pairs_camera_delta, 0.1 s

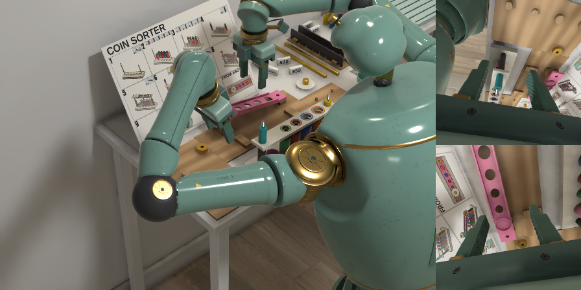R 92 -175 1903, 1 77 64, 64 49 -59, 59. L 5 -33 1639, 26 58 77, -65 -49 58, 55. Base. Camera 1241, 0 -76 -64

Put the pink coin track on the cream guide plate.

R: position x=-8 y=+10 z=+34 rotation rx=+0.3 ry=-0.1 rz=+0.2 | L: position x=+0 y=+0 z=+0 | base forward=+0 left=+0 turn_left=+0.0
